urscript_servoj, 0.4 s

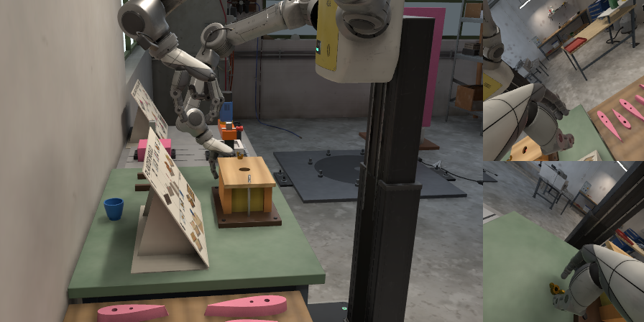R joints 64 41 -118 76 -56 58 36, 409 -220 838, 0 0 -100, -98 18 0, 20, tips 14 25 134, 17 76 135, 7 47 80, -11 44 72. L joints 106 69 -120 97 134 -92 -148, 526 410 1204, 0 0 -100, 100 3 0, 36, tips 14 -25 134, 25 -77 136, 7 -77 135, -11 -44 71. Torso joints 924. Base. Camera 564 1466 1448, -12 -94 -31, -99 12 1
servoj([1.1118, 0.7194, -2.0531, 1.3185, -0.9809, 1.0174, 0.6345]) # right
rq_move(205) # right
set_thumb([0.014, 0.025, 0.134]) # right
set_index([0.017, 0.076, 0.135]) # right
set_middle([0.007, 0.047, 0.080]) # right
set_ring([-0.011, 0.044, 0.072]) # right
servoj([1.8566, 1.2053, -2.0944, 1.6871, 2.3361, -1.6112, -2.5857]) # left
rq_move(166) # left
set_thumb([0.014, -0.025, 0.134]) # left
set_index([0.025, -0.077, 0.136]) # left
set_middle([0.007, -0.077, 0.135]) # left
set_ring([-0.011, -0.044, 0.071]) # left
set_torso([0.924])
set_base([0.000, 0.000, 0.0000])

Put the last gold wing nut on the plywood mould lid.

servoj([1.0884, 0.6811, -2.0741, 1.2559, -0.9554, 1.0024, 0.5964]) # right
rq_move(204) # right
servoj([1.8588, 1.2065, -2.0944, 1.6883, 2.3368, -1.6127, -2.5849]) # left
rq_move(164) # left
set_thumb([0.014, -0.024, 0.134]) # left
set_index([0.025, -0.076, 0.136]) # left
set_torso([0.923])
